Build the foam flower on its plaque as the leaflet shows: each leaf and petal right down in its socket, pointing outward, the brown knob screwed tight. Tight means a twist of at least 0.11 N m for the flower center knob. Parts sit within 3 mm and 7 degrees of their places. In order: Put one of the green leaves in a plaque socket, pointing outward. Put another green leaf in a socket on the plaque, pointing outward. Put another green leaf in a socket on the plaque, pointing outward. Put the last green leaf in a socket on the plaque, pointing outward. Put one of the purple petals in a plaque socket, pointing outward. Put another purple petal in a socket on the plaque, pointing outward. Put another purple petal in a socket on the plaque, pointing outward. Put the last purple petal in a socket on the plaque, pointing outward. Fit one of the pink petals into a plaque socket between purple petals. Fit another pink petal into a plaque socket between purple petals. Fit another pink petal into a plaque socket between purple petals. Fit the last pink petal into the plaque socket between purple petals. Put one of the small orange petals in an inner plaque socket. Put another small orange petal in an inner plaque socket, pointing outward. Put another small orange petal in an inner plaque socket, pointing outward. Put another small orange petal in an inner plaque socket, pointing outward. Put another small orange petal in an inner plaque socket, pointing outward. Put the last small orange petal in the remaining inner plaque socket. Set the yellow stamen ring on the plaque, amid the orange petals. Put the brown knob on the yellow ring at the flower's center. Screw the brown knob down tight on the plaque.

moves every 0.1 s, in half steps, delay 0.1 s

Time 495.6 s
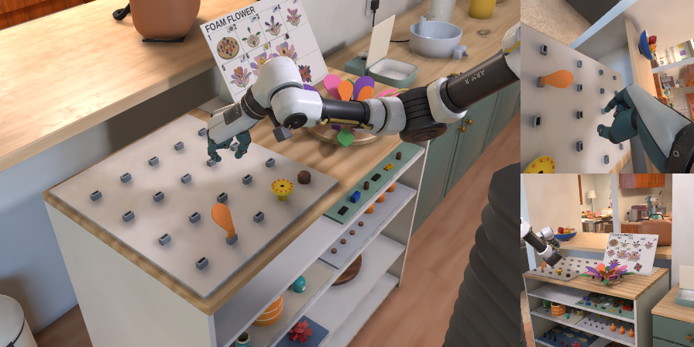C537 R478659480494593536403502477016t515525624i515569626m506543574r490540566l479539560e578639485

hold
hold
R503494484498492498500 B500500500
R505492468498482498500
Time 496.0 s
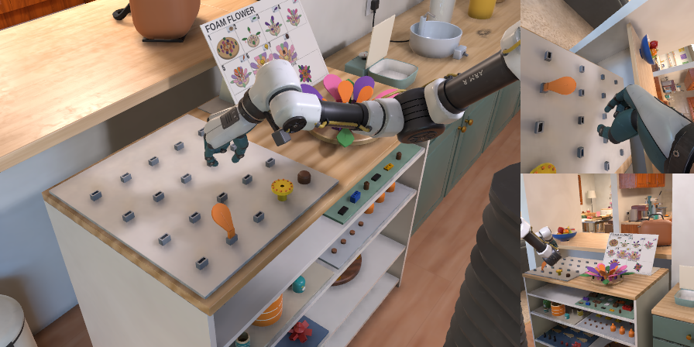C537 R477659477493593536403502475016t515525624i515569626m506543574r490540566l479539560e577639484

R506488454496472498500
R507488444494466496500
R507488438494460496500
R508492432494456498500
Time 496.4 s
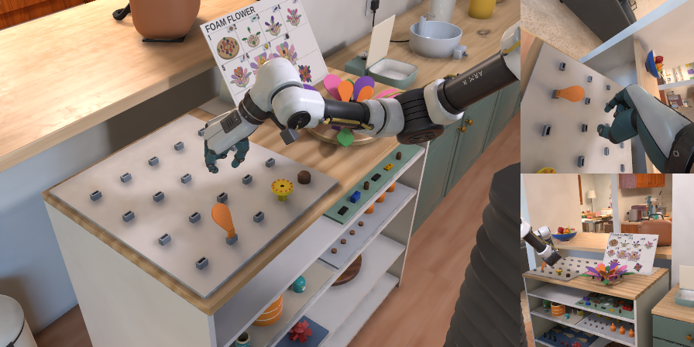C537 R478658469490594532409504459016t515525624i515569626m506543574r490540566l479539560e577639483

R510502429492452499500
R510514429492452499500
R509536441492458501500
R506554456494470501500
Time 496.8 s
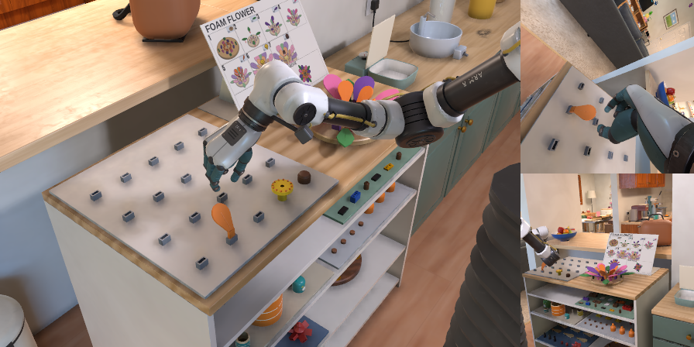C537 R479659457483595525423503436016t515525624i515569626m506543574r490540566l479539560e576640481

R504566474496482500500
R503560486498492500500
R502548494
R502534498
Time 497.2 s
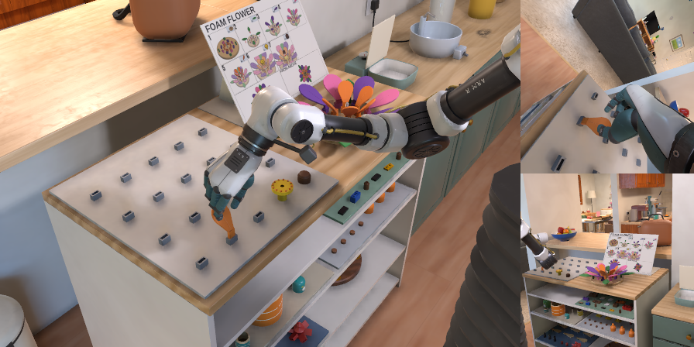C537 R480671449479596518437501422016t515525624i515569626m506543574r490540566l479539560e578644477

R502518500
hold
hold
hold
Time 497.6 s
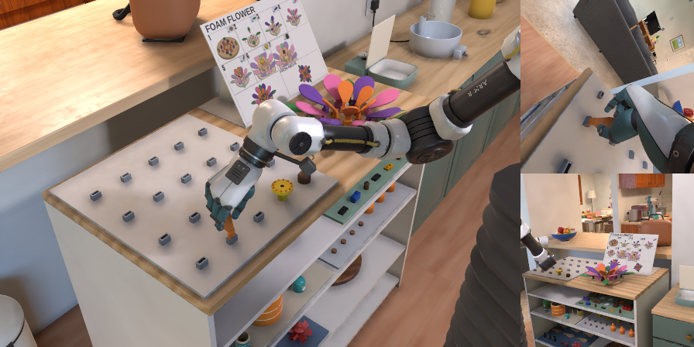C537 R480676449479596517437500422016t515525624i515569626m506543574r490540566l479539560e580645476

hold
R504506502
R507516507500502500500
R507524507
R504526502
